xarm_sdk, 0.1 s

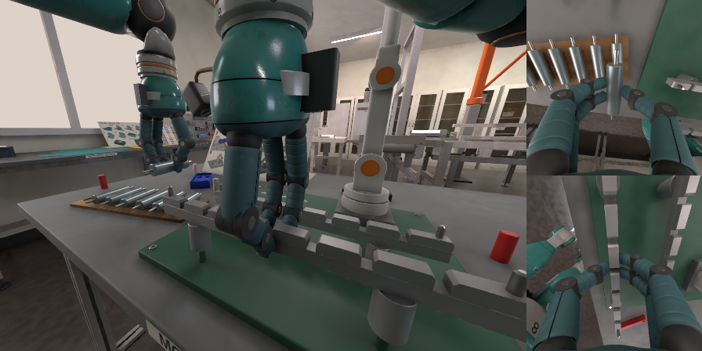R 332 -14 71, 7 -4 -100, 86 -51 8, 6, tips 0 -12 144, 12 11 146, -12 11 146. L 531 167 96, 0 0 -100, -40 -92 0, 16, tips 0 17 144, 12 -16 146, -12 -16 146. Base. Head -2 15. Camera 191 -3 162, 97 -3 -26, -3 -100 0
right.set_servo_cartesian([332.1, -14.0, 71.4, 175.4, 0.2, 59.4])
right.set_gripper_position(40)
right.move_thumb(0.0, -12.4, 144.4)
right.move_index(11.5, 10.7, 146.1)
right.move_middle(-11.5, 10.7, 146.1)
left.set_servo_cartesian([531.1, 166.7, 96.5, -179.8, 0.1, -23.4])
left.set_gripper_position(108)
left.move_thumb(0.0, 16.9, 144.5)
left.move_index(11.5, -16.2, 145.9)
left.move_middle(-11.5, -16.2, 145.8)
base.move(0.0, 0.0, 0.0)
head.move(-1.8, 14.9)

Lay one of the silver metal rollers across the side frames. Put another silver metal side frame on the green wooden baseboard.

right.set_servo_cartesian([332.1, -14.0, 66.4, 175.5, 0.2, 59.4])
right.set_gripper_position(0)
right.move_thumb(0.0, 7.7, 134.3)
right.move_index(11.5, -7.1, 138.0)
right.move_middle(-11.5, -7.1, 138.0)
left.set_servo_cartesian([531.1, 166.4, 96.7, -179.8, 0.1, -23.4])
left.set_gripper_position(7)
left.move_thumb(0.0, 0.8, 137.5)
left.move_index(11.5, -2.2, 140.7)
left.move_middle(-11.5, -2.2, 140.6)
